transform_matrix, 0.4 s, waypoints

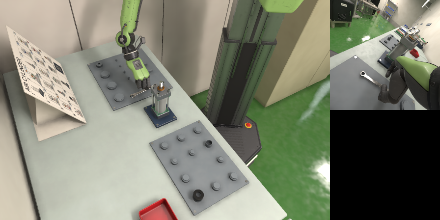R 228 -515 34, 1 -1 -100, 80 59 0, 13, tips 17 27 106, 17 66 107, 6 44 74, -10 40 66. Base. Camera 1063 -399 881, -64 -1 -77, -5 100 3
matrix: -0.594 0.804 0.009 0.228 0.804 0.594 -0.012 -0.515 -0.015 0.000 -1.000 0.034; gripper: 0.013; thumb: 0.017 0.027 0.106; index: 0.017 0.066 0.107; middle: 0.006 0.044 0.074; ring: -0.010 0.040 0.066
base: 0.000 0.000 0.000

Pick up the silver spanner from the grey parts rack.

matrix: -0.595 0.804 0.009 0.228 0.804 0.595 -0.011 -0.514 -0.014 0.001 -1.000 0.016; thumb: 0.018 0.028 0.106; index: 0.017 0.067 0.107
